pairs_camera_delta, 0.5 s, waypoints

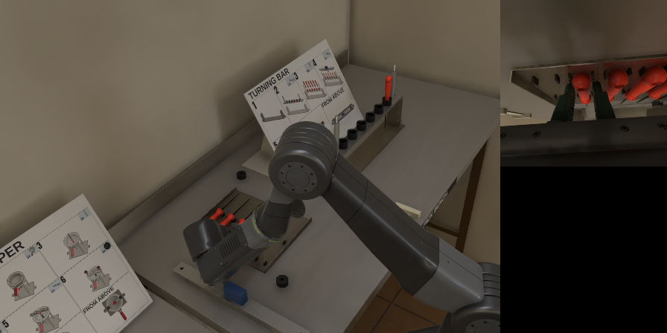R 7 199 1314, 48 19 86, -80 -30 52, 23. Base. Camera 962, -9 -80 -59

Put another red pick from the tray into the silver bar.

position x=+0 y=-12 z=-9 rotation rx=+0.0 ry=+0.0 rz=+0.0 grip=-14 | base forward=+0 left=+0 turn_left=+0.0
